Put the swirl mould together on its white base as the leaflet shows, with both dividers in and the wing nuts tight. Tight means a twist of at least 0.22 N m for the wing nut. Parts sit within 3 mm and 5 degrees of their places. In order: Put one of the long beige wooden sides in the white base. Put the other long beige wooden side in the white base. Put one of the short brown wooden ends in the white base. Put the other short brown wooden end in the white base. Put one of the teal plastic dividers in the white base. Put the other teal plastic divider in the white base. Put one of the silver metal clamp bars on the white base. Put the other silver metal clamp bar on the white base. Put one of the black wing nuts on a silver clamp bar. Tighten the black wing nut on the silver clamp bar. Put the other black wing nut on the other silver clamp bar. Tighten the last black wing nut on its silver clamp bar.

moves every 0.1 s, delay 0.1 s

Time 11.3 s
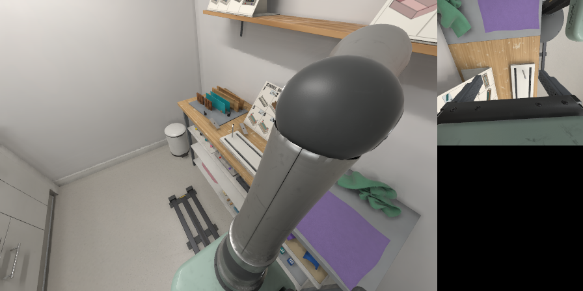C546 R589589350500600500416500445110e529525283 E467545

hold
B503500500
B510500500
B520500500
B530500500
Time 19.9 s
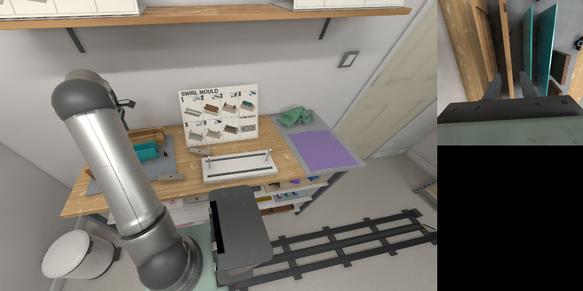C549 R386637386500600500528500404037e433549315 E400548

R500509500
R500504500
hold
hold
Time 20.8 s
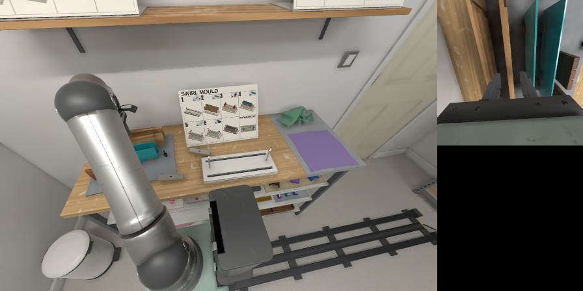C549 R386642386500600500528500404037e432550317 E400548

R501512500
R500515501
R499517501
R500516500
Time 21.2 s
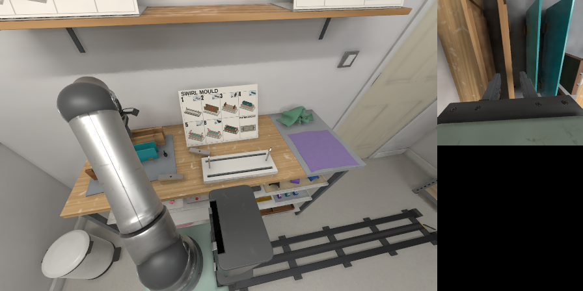C549 R386648387500600500528500404037e432552318 E400548

R500514500
R500509501
R500505500
hold
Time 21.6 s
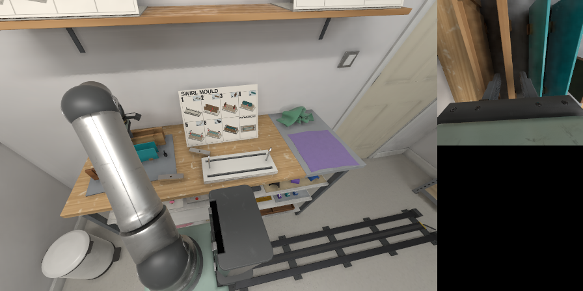C549 R386654387500600500528500404037e431554320 E400548

R500501500
hold
hold
R500500500500500500464
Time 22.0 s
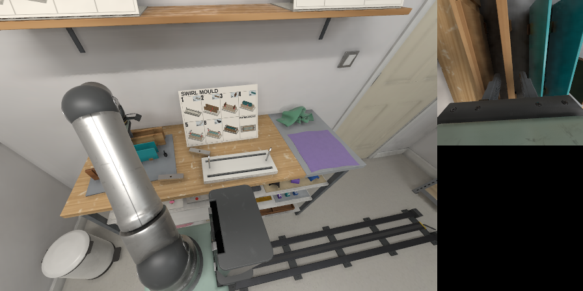C549 R386654387500600500528500404037e430554320 E400548

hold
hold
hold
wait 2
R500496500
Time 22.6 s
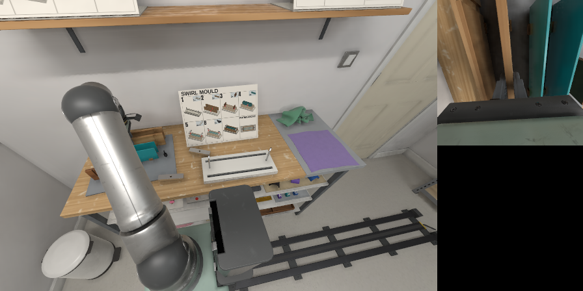C549 R386654387500600500528500404012e430554320 E400548

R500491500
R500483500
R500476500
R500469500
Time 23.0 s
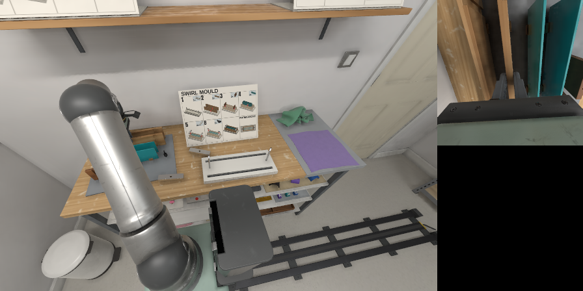C549 R386650387500600500528500404013e431553319 E400548

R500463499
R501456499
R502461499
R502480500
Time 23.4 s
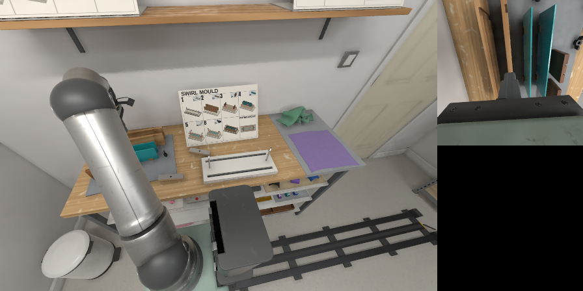C549 R386634387500600500528500404000e434548314 E400548

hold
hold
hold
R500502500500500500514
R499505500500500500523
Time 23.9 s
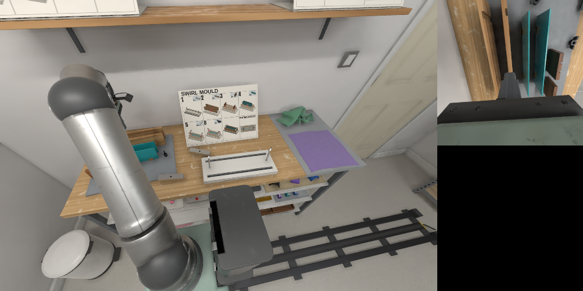C549 R386629386500600500528500404000e435546314 E400548

R499510501
R499515501500500500513
R499521501
R499525501
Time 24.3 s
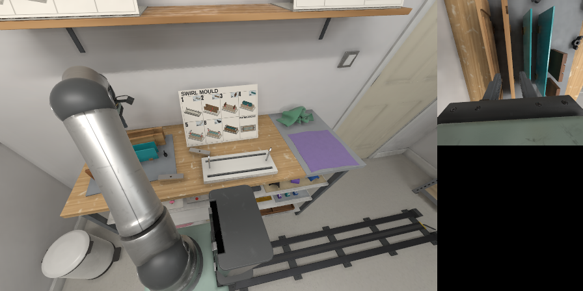C549 R386632387500600500528500404035e434548315 E400548

R499527500
R500528500
R500528499
R500525500
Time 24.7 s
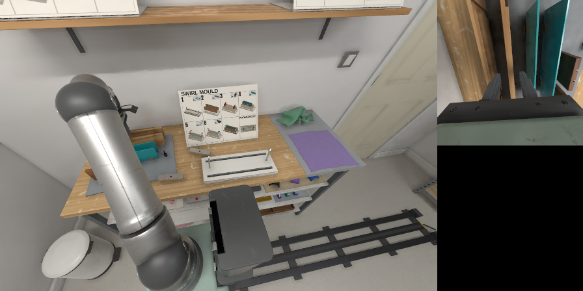C549 R386645387500600500528500404036e432551318 E400548

R500520499
R500516499
R500511500
R500507500
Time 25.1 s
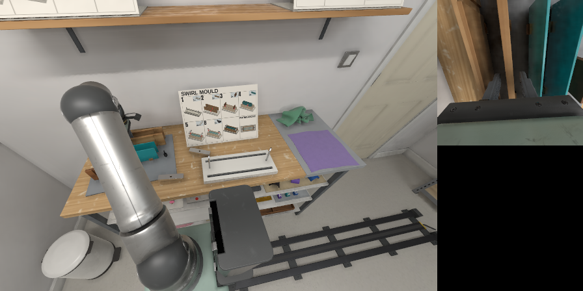C549 R386654387500600500528500404036e430554320 E400548

R500503500
R500501500
hold
hold
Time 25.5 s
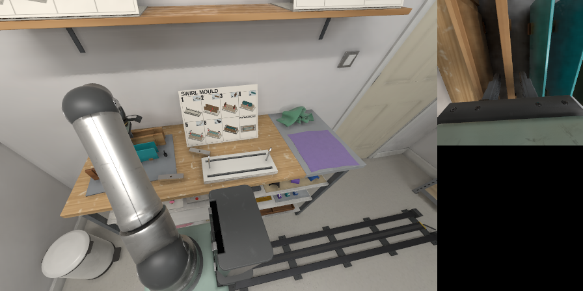C549 R386656387500600500528500404036e430555320 E400548

R500500500500500500464
hold
hold
hold
hold
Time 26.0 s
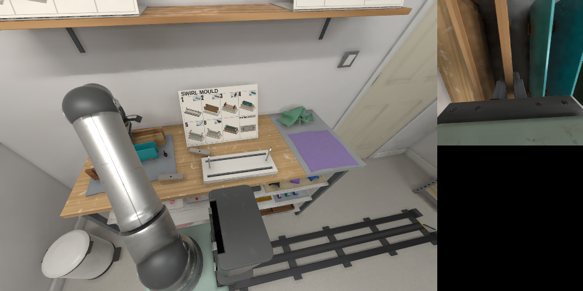C549 R386656387500600500528500404012e430555320 E400548

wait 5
R500499500
hold
R500497500
R500495500
R500494500
R500495500
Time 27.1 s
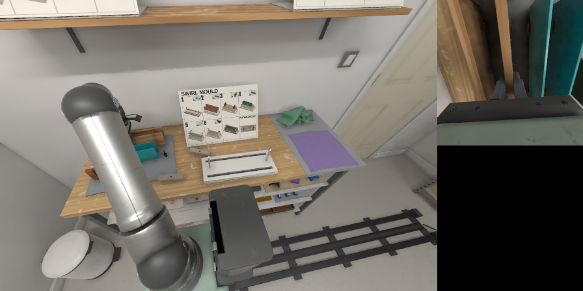C549 R386655387500600500528500404012e430554320 E400548

R500494500
R500493500
R500494499
R500496499
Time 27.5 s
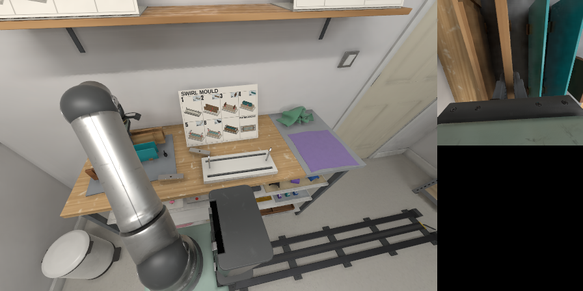C549 R386653387500600500528500404012e431553319 E400548

R500497500
hold
hold
hold
R500496500
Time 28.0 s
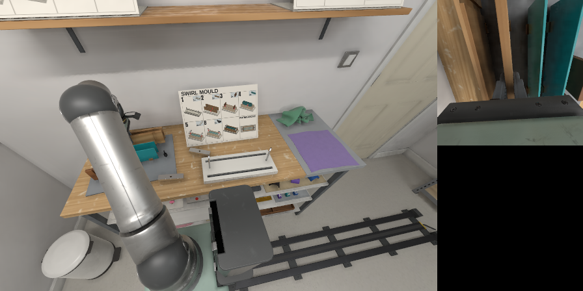C549 R386652387500600500528500404012e431553319 E400548

R500492500
R501487500
R501482500
R500476500
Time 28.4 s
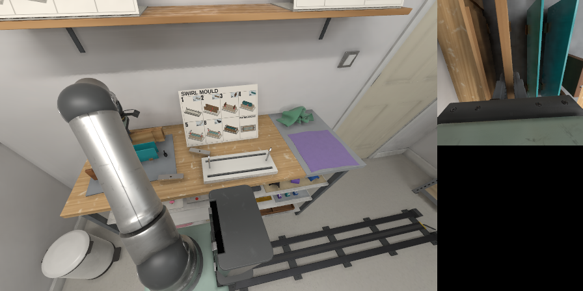C549 R386649387500600500528500404012e431552318 E400548

R500471501
R501466501
R503464500
R513468496
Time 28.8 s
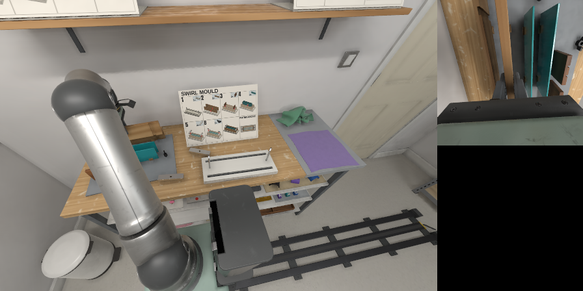C549 R386634387500600500528500404012e433548315 E400548

R524476492500501500500
R534487489
R538496486
R540500486500501500500
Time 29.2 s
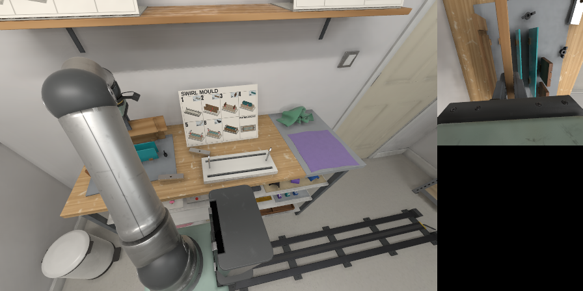C549 R398626383499600500527500404012e440541309 E400548

R539500486
R538500486499501499500
R538499486499502499500
R538499488500502500500
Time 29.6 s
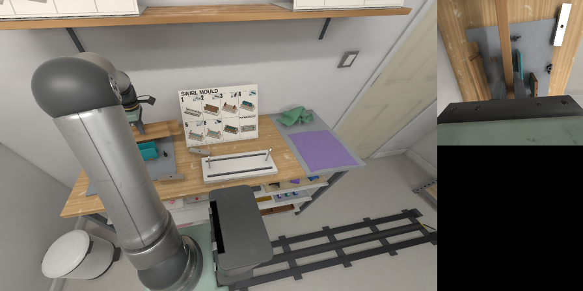C549 R415626377500600500525500403012e449534301 E400548

R538499489
R539499489
R540498489500501500500
R540499490
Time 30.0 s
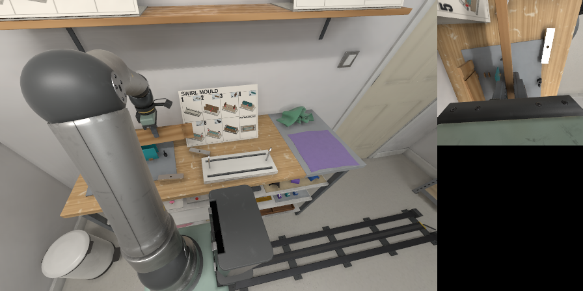C549 R431626373499600500524500403012e456530294 E400548

R538501491499501499500
R539500492499502499500
R540499493
R541499495
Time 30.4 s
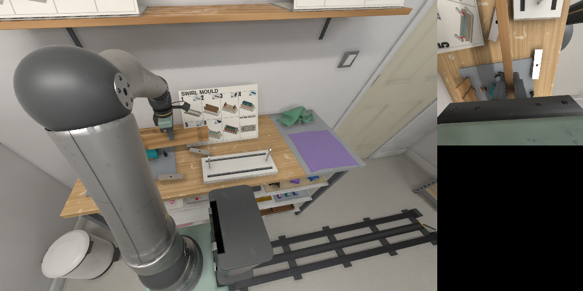C549 R448626369500600500522500402012e461527288 E400548

R541501498500501500500
R541501499
R541500500500501500500
R541501501
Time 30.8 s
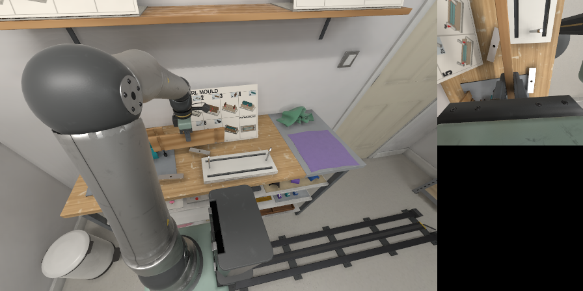C549 R469626368499600500521500402012e465526287 E400548

R541502503500501499500
R542501503
R541500502500501500500
R541500501
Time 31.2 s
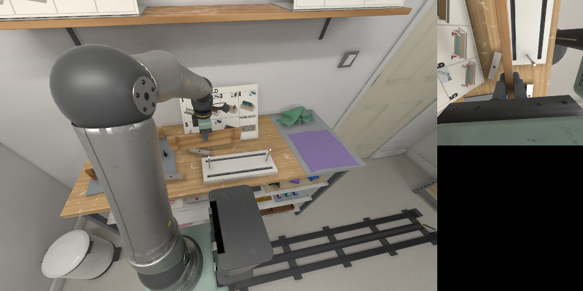C549 R488627369500600500519500402012e469527290 E400548

R541500502500501500500e513503508
R542500502
R541501501500501499500
R539506502
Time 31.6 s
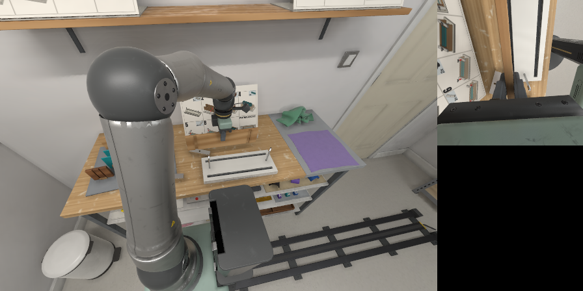C549 R506627370499600500518500402012e474529294 E400548

R537511503501501500500
R530521503
R521529502500501500500
R510532500
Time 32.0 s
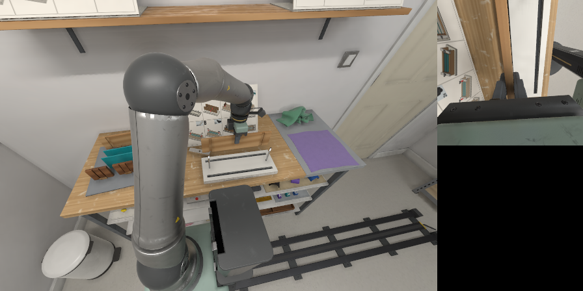C549 R521635371499600500517500401012e480533301 E400548

R502530499
R500524499
R500518500
R500512500
